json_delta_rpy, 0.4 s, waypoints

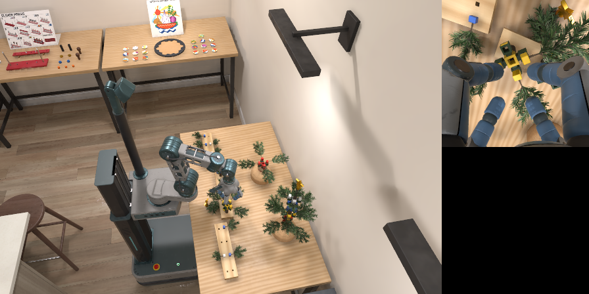R 439 -116 173, 0 0 -100, 38 93 0, 48, tips 0 -33 158, 33 0 158, 0 33 157, -34 0 157. Base. Camera 303 -984 1665, 7 63 -77, 99 -12 -1

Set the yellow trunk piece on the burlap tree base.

{"arm": {"position": {"x": -6.7, "y": -7.1, "z": 3.0}, "rotation": {"roll": 0.0, "pitch": 0.2, "yaw": -41.6}, "grip": 0.29, "index": {"index_x": 0.4, "index_y": 0.0, "index_z": 0.0}, "middle": {"middle_x": 0.0, "middle_y": -0.3, "middle_z": 0.0}, "ring": {"ring_x": 0.3, "ring_y": 0.0, "ring_z": 0.0}}}
